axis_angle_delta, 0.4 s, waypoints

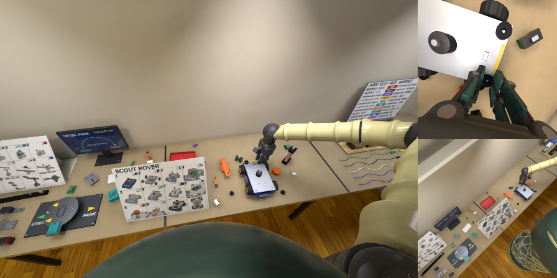R 641 -424 863, -1 0 -100, 100 -2 -1, 21. Base. Camera 128 -15 1674, 66 -12 -74, -18 -98 0

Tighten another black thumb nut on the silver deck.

position: 0.0 -0.1 0.0; rotation: 0.01 0.00 -1.00 5.3; gripper: 1.1
base: 0.0 0.0 0.0
